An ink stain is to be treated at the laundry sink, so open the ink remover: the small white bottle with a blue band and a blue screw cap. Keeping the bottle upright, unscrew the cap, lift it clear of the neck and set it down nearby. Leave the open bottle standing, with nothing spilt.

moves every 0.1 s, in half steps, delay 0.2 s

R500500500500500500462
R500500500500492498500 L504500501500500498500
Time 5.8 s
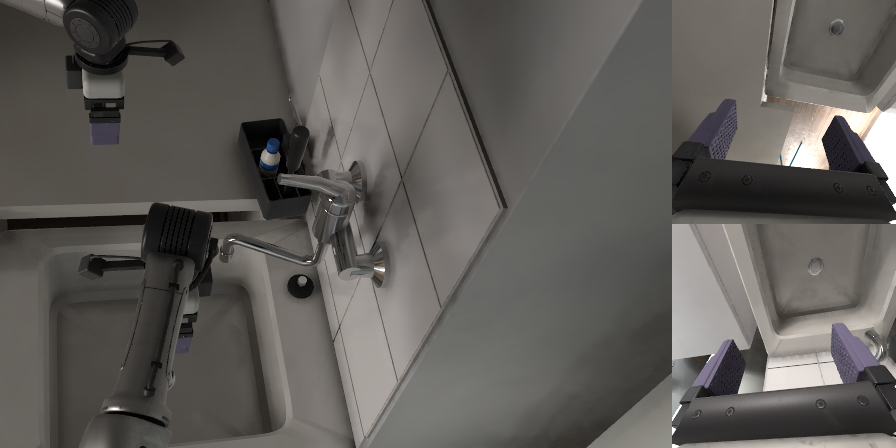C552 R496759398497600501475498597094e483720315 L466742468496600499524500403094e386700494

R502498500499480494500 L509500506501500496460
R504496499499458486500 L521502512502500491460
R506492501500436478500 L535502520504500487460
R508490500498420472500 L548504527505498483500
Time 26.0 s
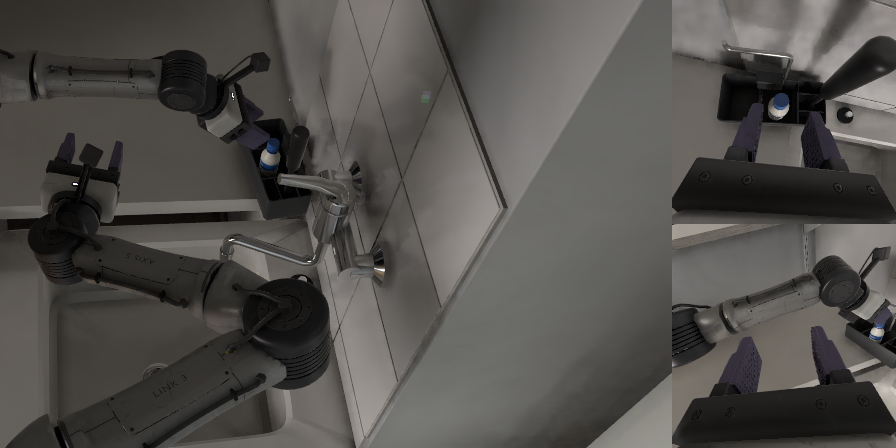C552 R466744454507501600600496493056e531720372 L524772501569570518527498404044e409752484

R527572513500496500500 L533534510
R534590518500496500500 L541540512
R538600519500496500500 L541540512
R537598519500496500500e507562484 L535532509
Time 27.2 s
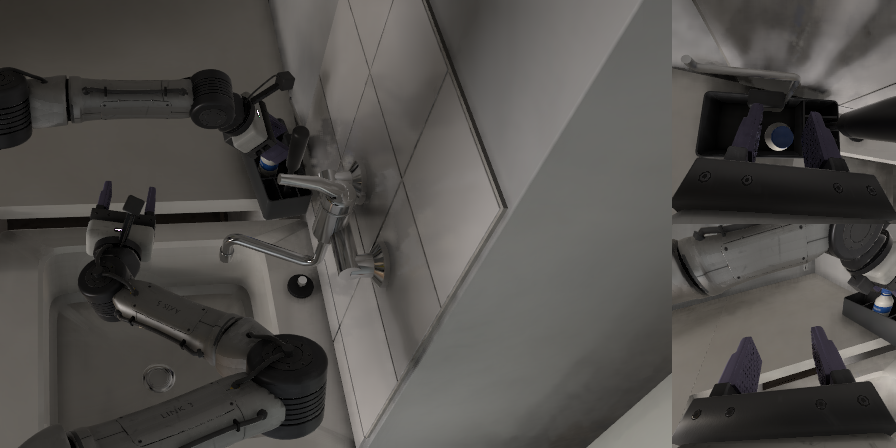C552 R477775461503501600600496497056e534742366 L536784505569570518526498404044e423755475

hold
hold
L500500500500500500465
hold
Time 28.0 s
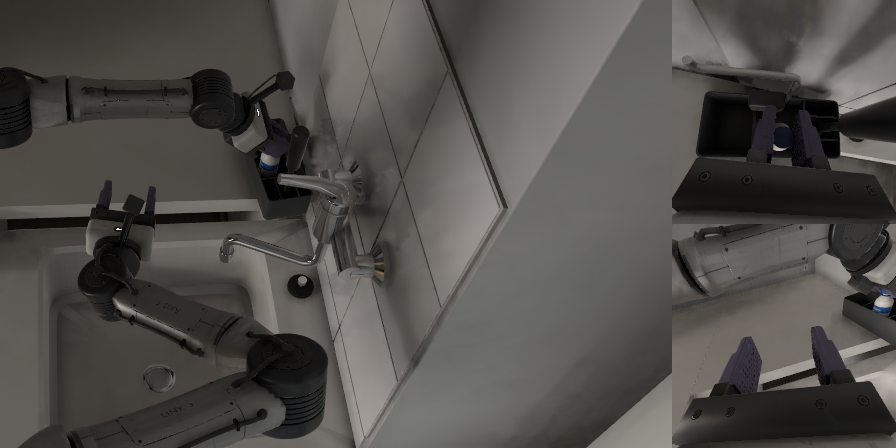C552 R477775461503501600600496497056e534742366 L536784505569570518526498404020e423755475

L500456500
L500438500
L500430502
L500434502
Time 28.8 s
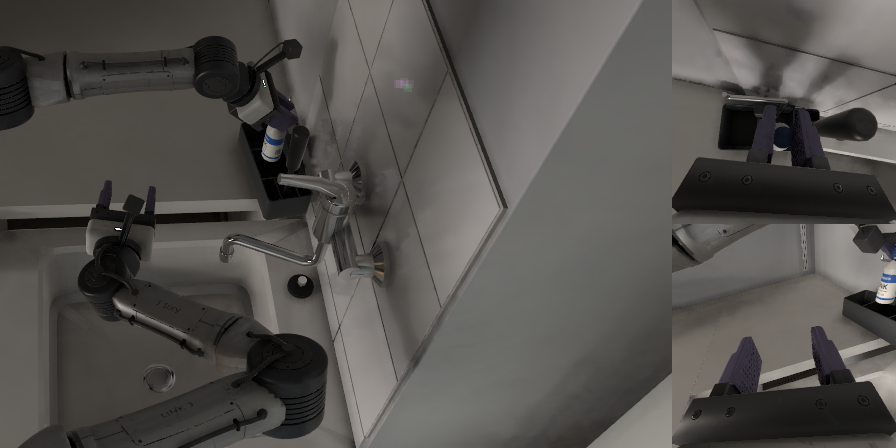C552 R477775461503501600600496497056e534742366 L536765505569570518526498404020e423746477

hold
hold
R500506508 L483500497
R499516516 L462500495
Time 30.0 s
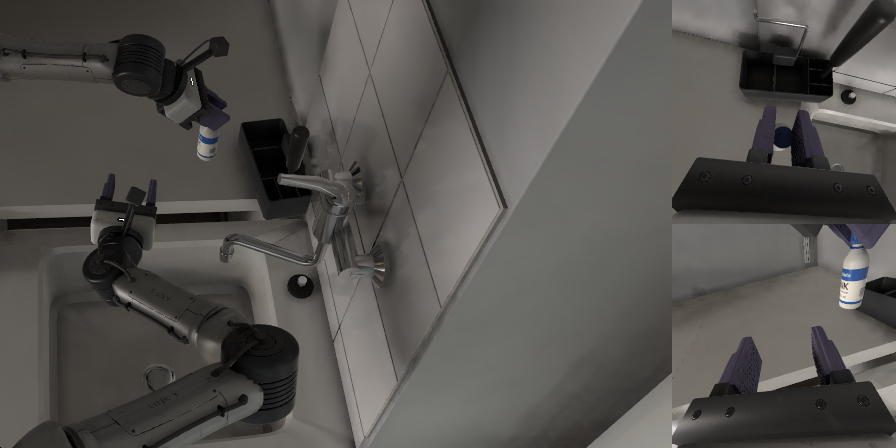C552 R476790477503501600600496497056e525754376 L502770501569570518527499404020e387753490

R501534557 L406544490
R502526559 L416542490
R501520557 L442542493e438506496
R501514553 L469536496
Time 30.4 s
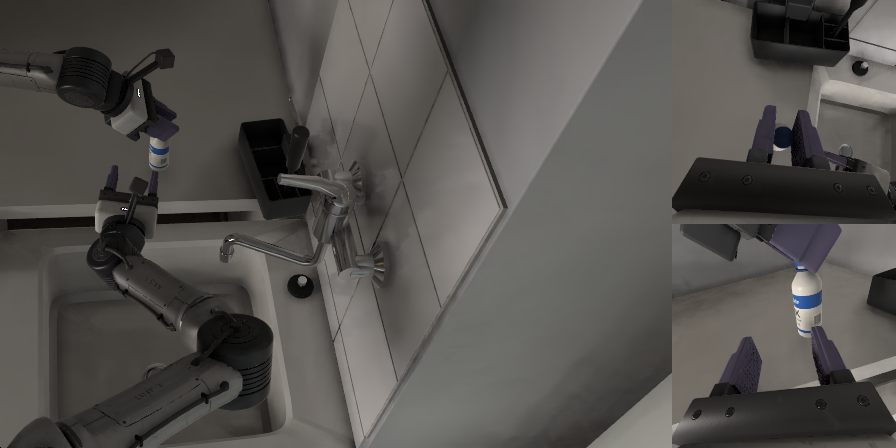C552 R476798489503501600600496497056e517759383 L483779499569570518527499404020e367757491

R501508547 L489524498
R502504540 L498514498500500500530
R502502528 L500506500
R500502518
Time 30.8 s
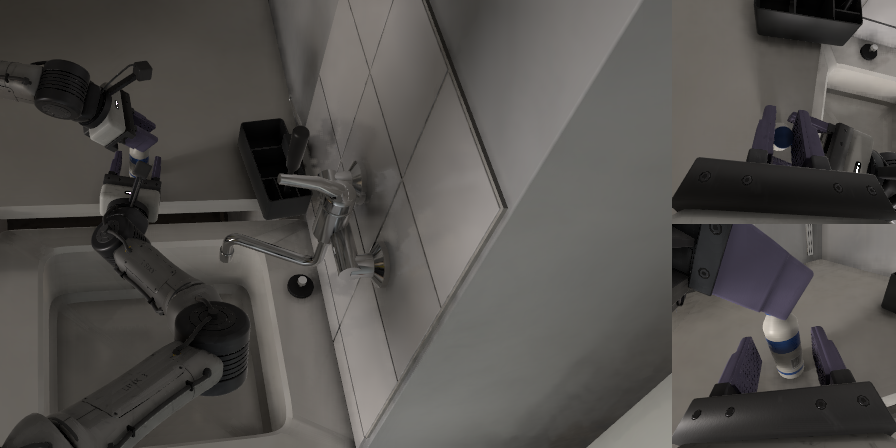C552 R476800499503501600600496497056e510762388 L479785498569570518526498404020e363758490

hold
R500502502
L500500500
hold
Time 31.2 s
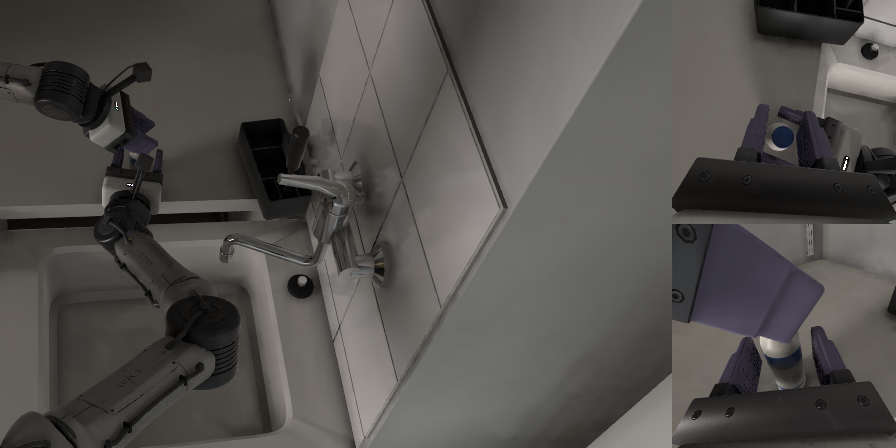C552 R476800502503501600600496497056e508762389 L479785498569570518526499404042e363758490

hold
hold
R500500500500500500460 L498498500505510515500
R500500500500500500460 L496496501513522532500
R500498502500500500460 L496492499522540549500
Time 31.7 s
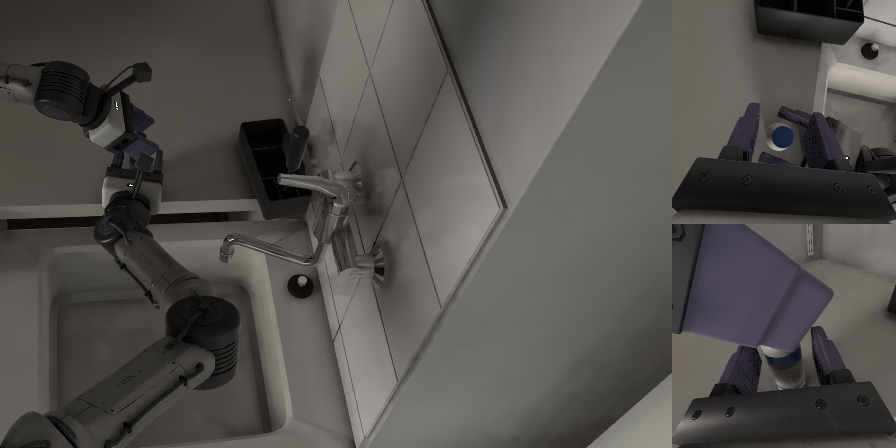C552 R476800502503501600600496497056e508762389 L479785498569571518526499403050e363757490

L495494497528558558500
R500500500500500500460 L493496497531576563500
R500502500500500500460 L491498498530592565500
L491498498524602560500
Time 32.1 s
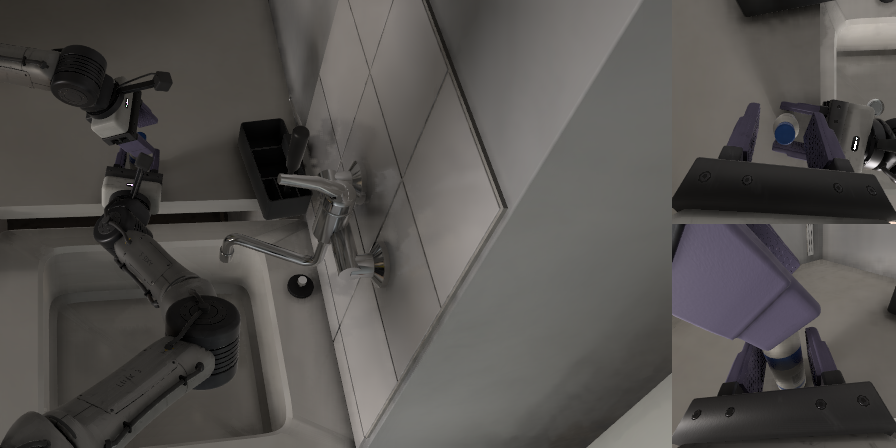C552 R476800502503501600600496497037e508762389 L478784497545588513490519402050e374748493

L493498497517606554500
L493502497511606543500
R500500498 L493504497507608533482e546478495
L494508499503610524500e532484496
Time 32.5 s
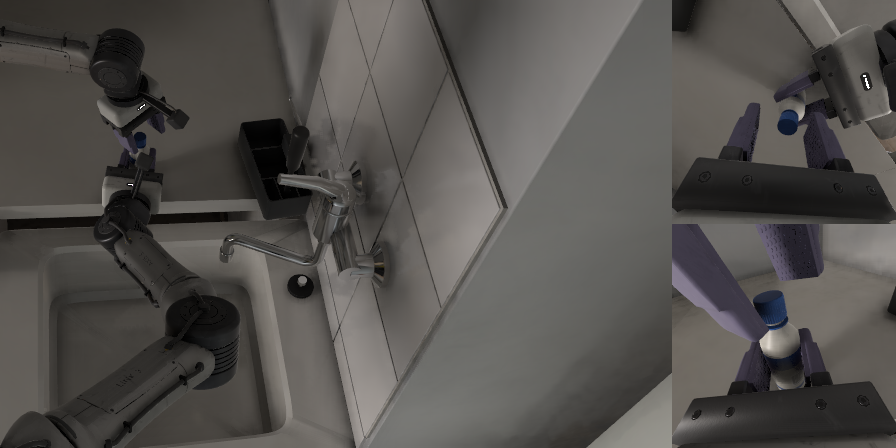C552 R476800502503501600600496497032e508762389 L476785495513599507422514439050e387741492

L498506498501610516500e524490495
L498508498502608508500e514496497
L500508498500608502500e504498499
L498508500500610500500
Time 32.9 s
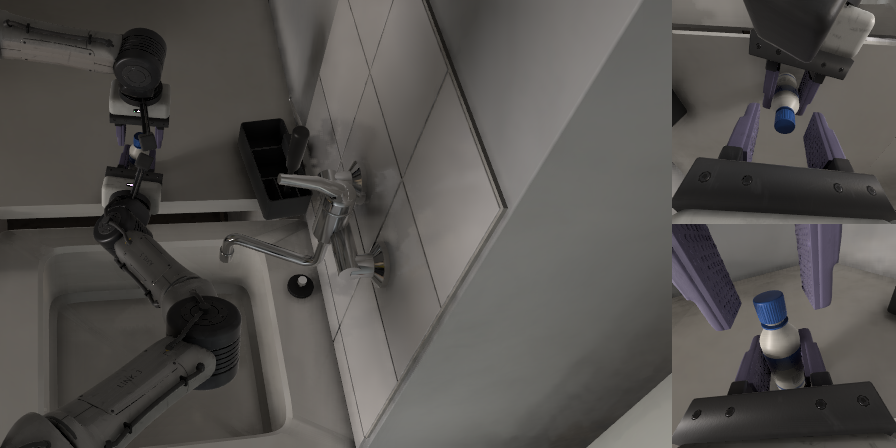C552 R476800502503501600600496497032e508762389 L474786495501600504401501511046e392739492

L500502502500606500500
L500500500500592500500
L500500500500572500468
L500500500500542500500
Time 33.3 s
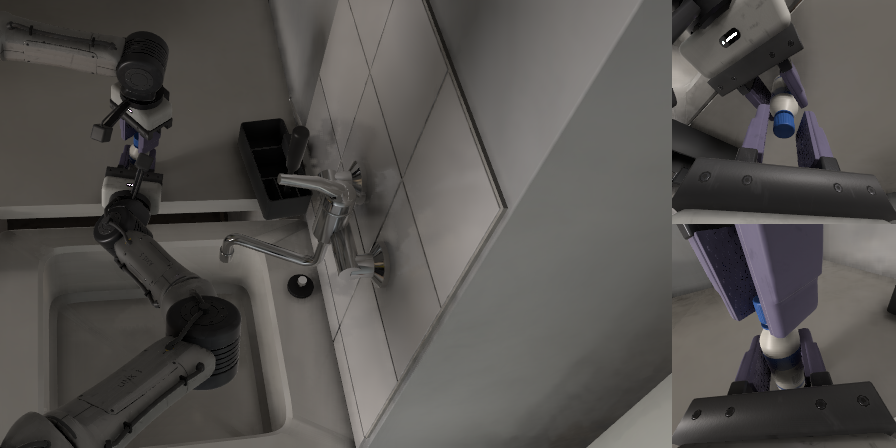C552 R476800502503501600600496497032e508762389 L472787495503600502429500571032e392739492

hold
hold
L500500500500496500500
L500500500500478500500e498494500
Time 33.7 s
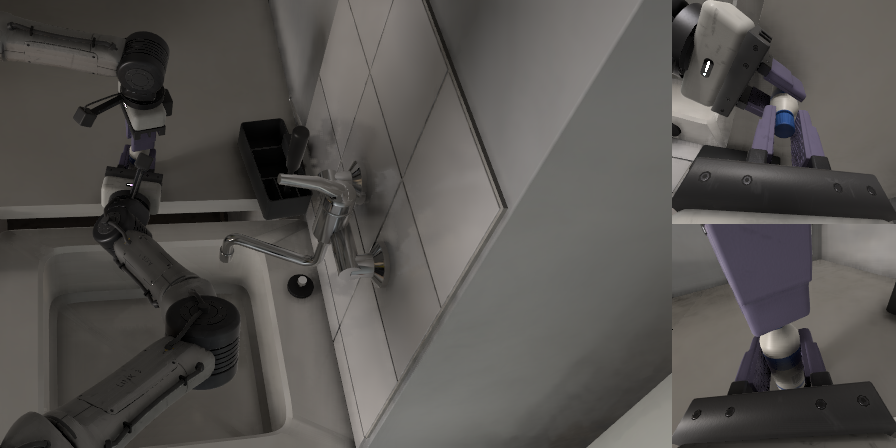C552 R476800502504501600600496496032e508762389 L472788496504600501457500590020e393739492

L500500500500454500500e498494500
L500500500500422500500e498498500
L500500500500396500500e500504500
L500500500502384500500e500504500
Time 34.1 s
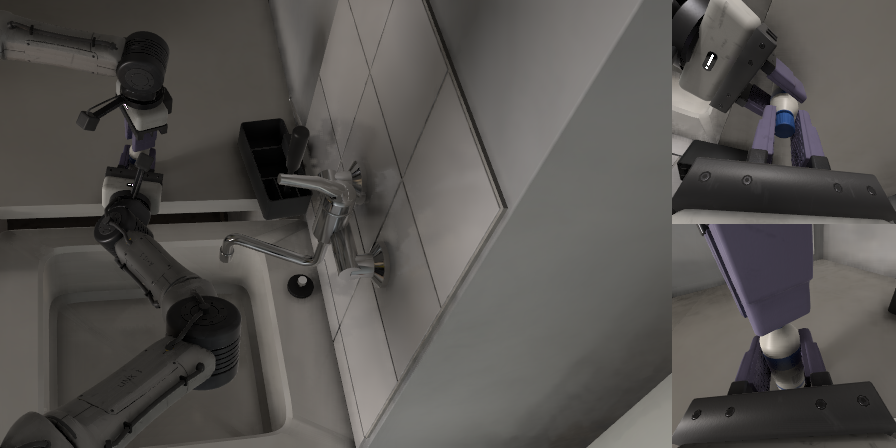C552 R476800502502501600600496498032e508762389 L472787495503600502438500579020e393738492

L500500500502382500500e500504500
L500500500500382500500e500504500
L500500502500382500500e502504500
L500500500500382500500e502504500
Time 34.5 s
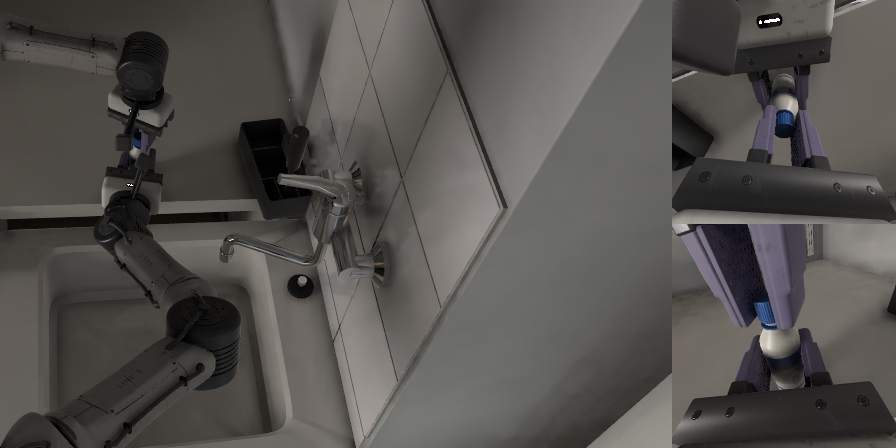C552 R476800502503501600600496497032e508762389 L474787495501600504400500509020e392739492

L500500500500382500500e502504500
L500500500500382500500e502504500
L500500500500382500500
L500500500500382500500
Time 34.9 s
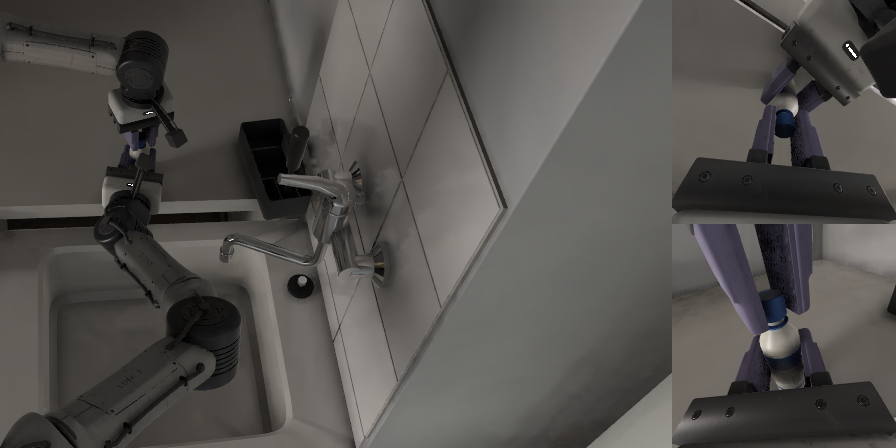C552 R476800502503501600600496497032e508762389 L476787495497600503427500432020e392740492

L500500500500382500500
L500500500500382500500e502502500
L500500500500382500500e502500500
L500500500500382500500e502502500
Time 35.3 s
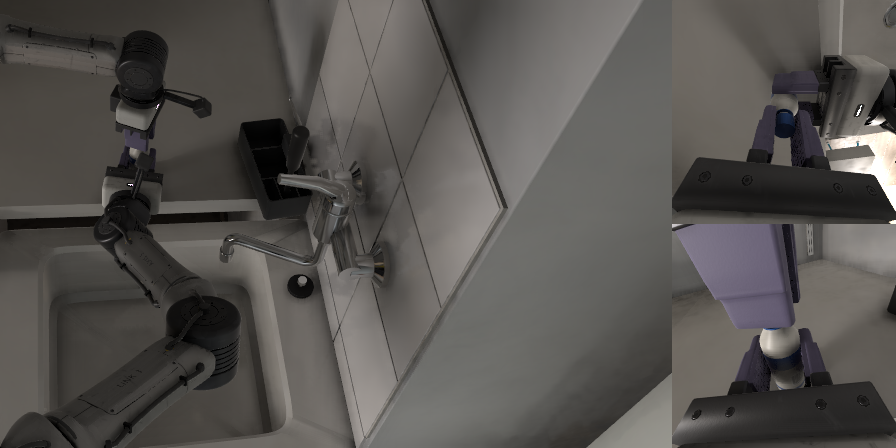C552 R476800502503501600600497497032e508762389 L476787497496600500502500400020e392742491

L500500500500382500500e502506500
L500500500500382500500e502506500
L500500500500382500500
L500500500500382500500
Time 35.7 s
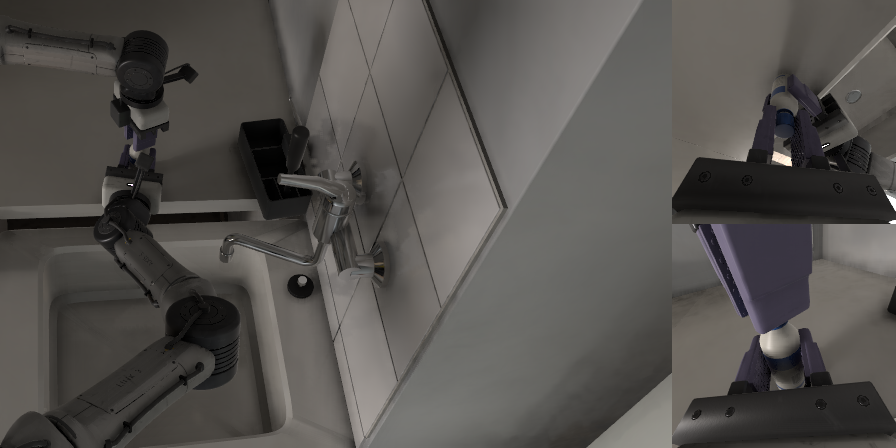C552 R476800502503501600600497497032e508762389 L475787499497600497576500435020e392742491

L500500502500382500500
L500500502500382500500e502504500
L500498500500380500500e500502500
L500496500500382500500e500502500
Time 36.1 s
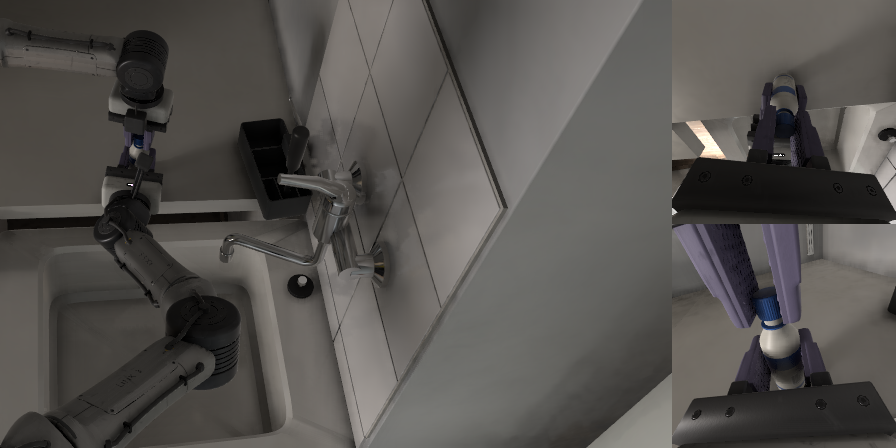C552 R476800502503501600600497497032e508762389 L474787499500600496599501512020e393744491

L500492500500390500500
L500488500500428500500
L500486500
L500488500
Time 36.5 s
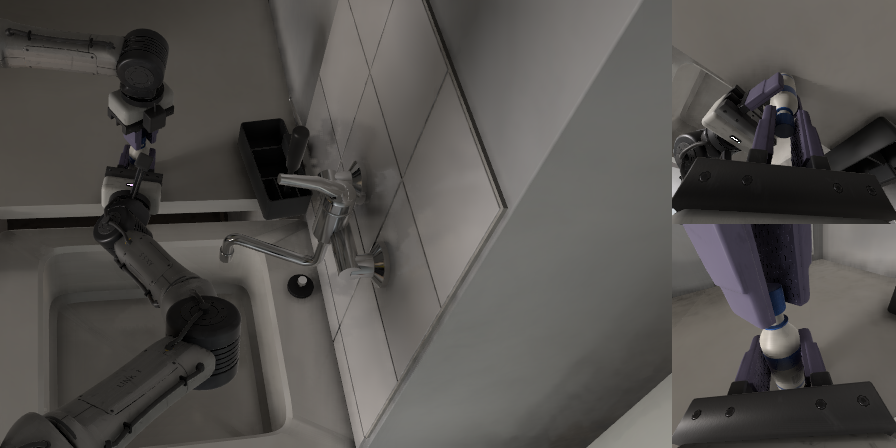C552 R476800502503501600600496497032e508762389 L472786498503600497561501579020e393744491

L500496500500500500500
hold
hold
L505494505500516500500
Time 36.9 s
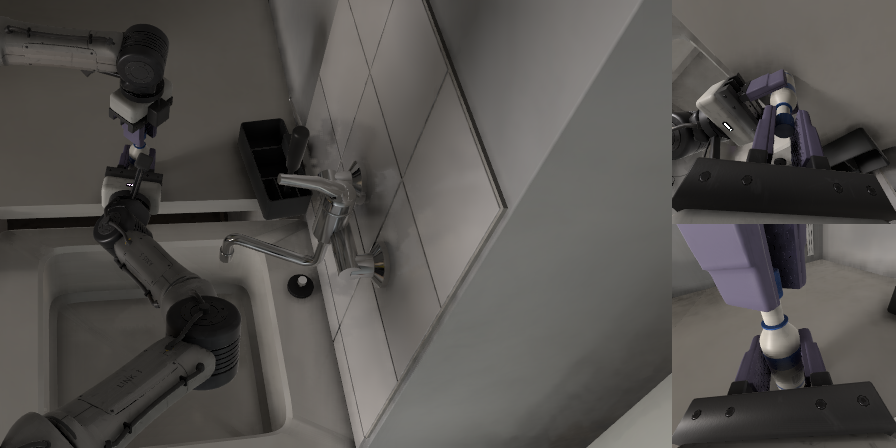C552 R476800502503501600600496497032e508762389 L472784498503600497556501583020e393744491

L509490513500534500500
L515488522500560500500
L518490529500582500500
L521494534500596500500e523484493
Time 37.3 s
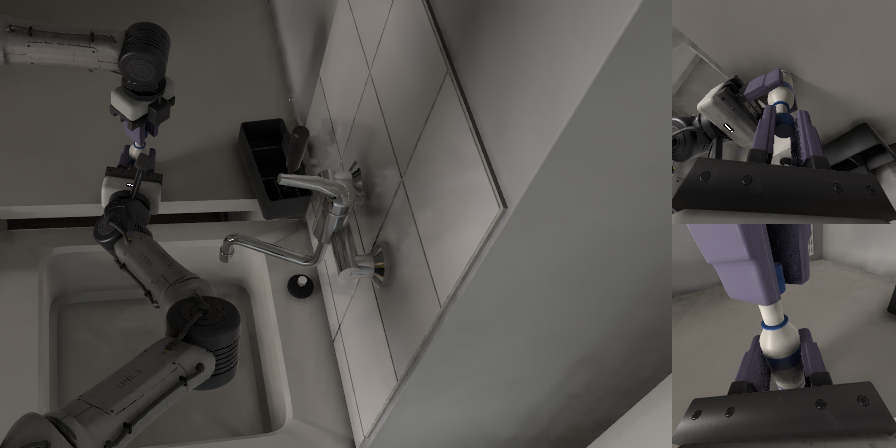C552 R476800502503501600600496497032e508762389 L473783500503600496569501573020e394743491

L521502534502600500500e525486493
L521506534502602500500e527490492
R500502500 L522508536500602500500e529494490
L522504536500602500500e533494489
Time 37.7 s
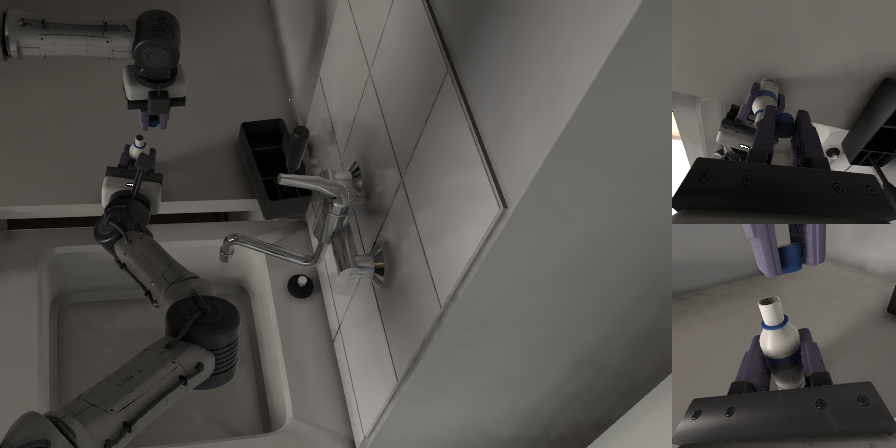C552 R476800502503501600600496497032e508762389 L479782508500600496599501513020e400740489

L522506536500602500500e534492487
L522512536500602500500
L521518534500600500500
L518540529502594500500
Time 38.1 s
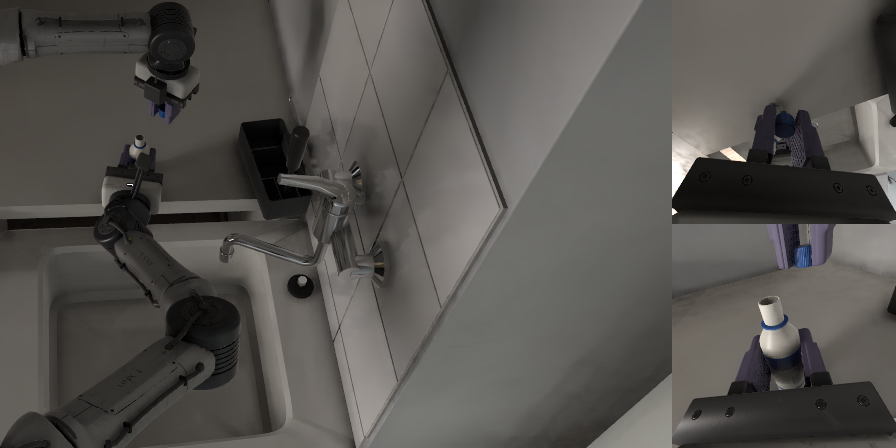C552 R476800502503501600600496497032e508762389 L485784515497600496583501444020e407739487

L513566524502582500500
L507588515500556500500
L504594507500530500500
L502582502500512500500
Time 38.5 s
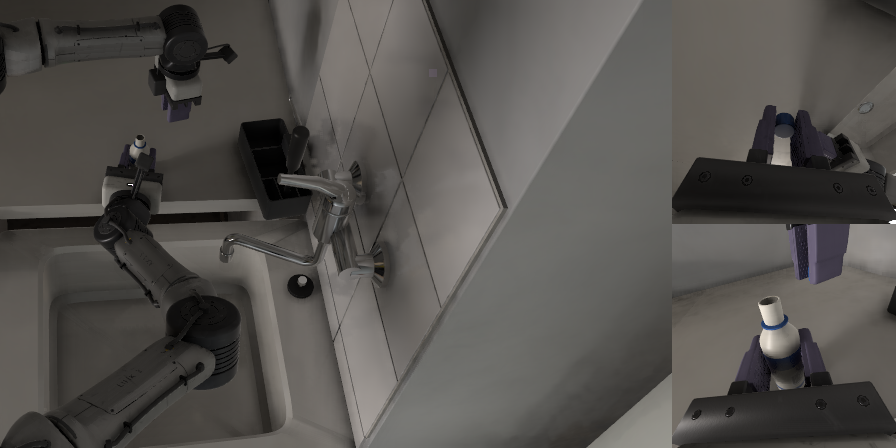C552 R476800502503501600600496497032e508762389 L489793520495600499535501406020e415744483

L502562500
L500536500
L500520498502500500516
hold
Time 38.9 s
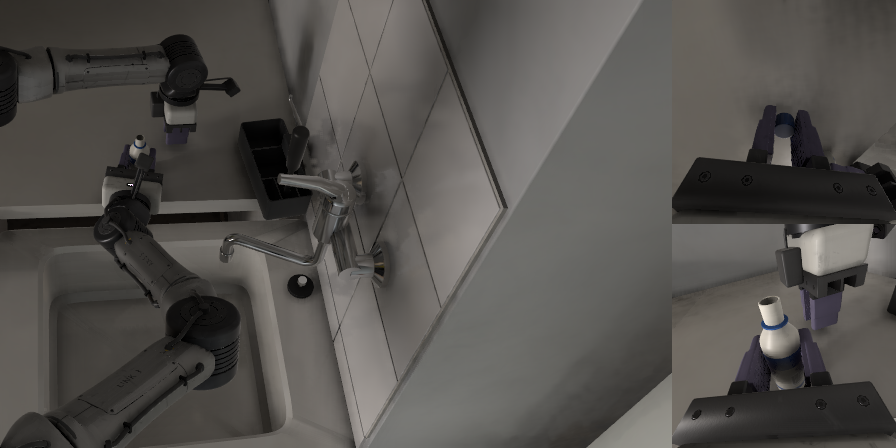C552 R476800502503501600600496497032e508762389 L490809520495600499527500404020e418751479

L500502500500500500500
hold
hold
hold
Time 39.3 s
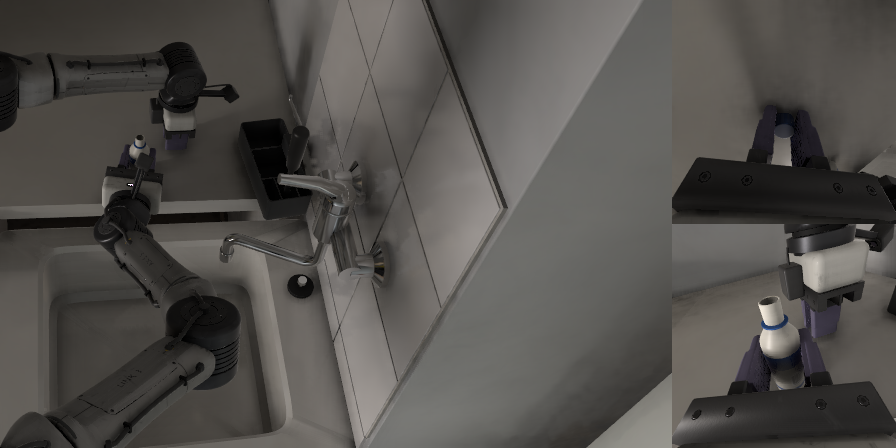C552 R476800502503501600600496497032e508762389 L490810520495600500527501404022e417752479

hold
hold
L500484498e491486506
L500464498499500496500e481476516
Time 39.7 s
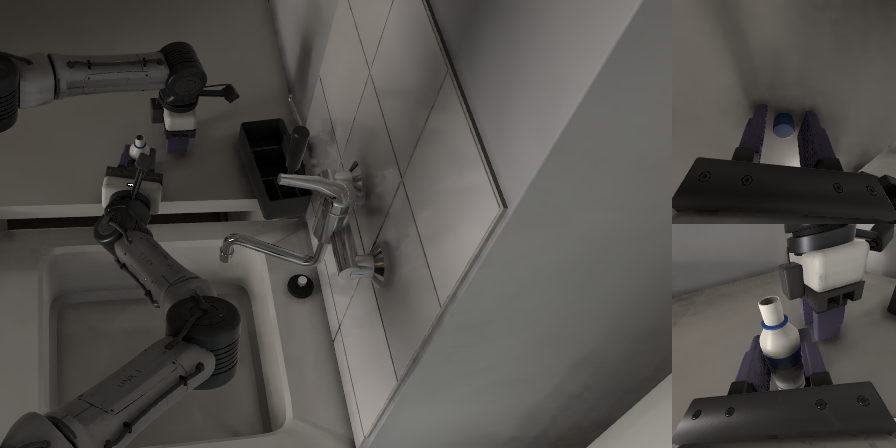C552 R476800502503501600600496497032e508762389 L490810520496600499527501404036e418752479

L499436494504500487500
L496418489505500476500
L491408484511500461500
L485412478512500451500
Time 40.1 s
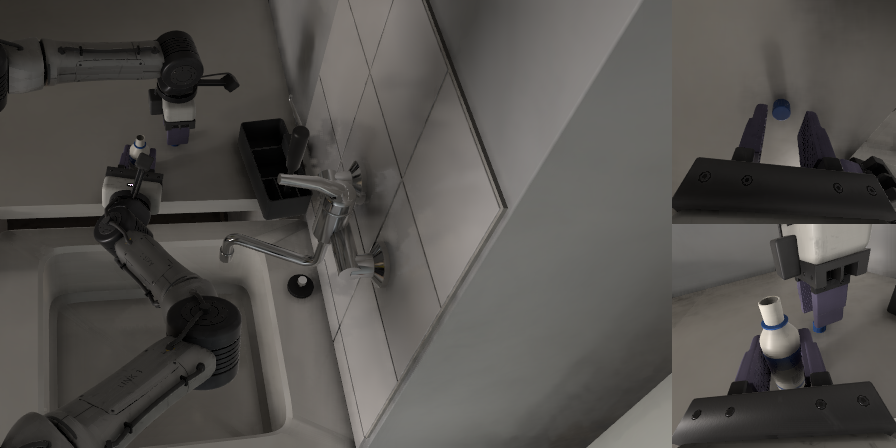C552 R477800502503501600600496497032e508762389 L490798519504600502527501404036e408746485

L474428462513500444500
L465444446513500444500
L454462432513500444500
L450472424511502445500e367520500
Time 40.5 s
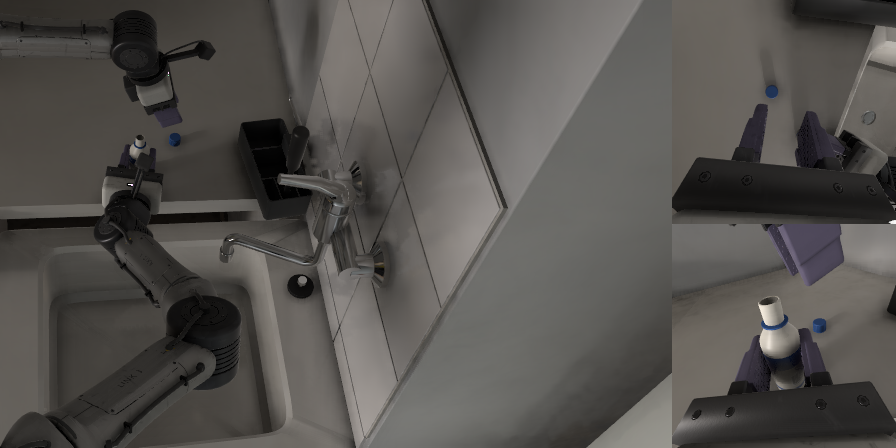C552 R477800502503501600600496497032e508762389 L484782512539591512527500404036e382746493

L458488433509502453500e394520493
L476502452507502464500
L499518476504500479500
L515528493
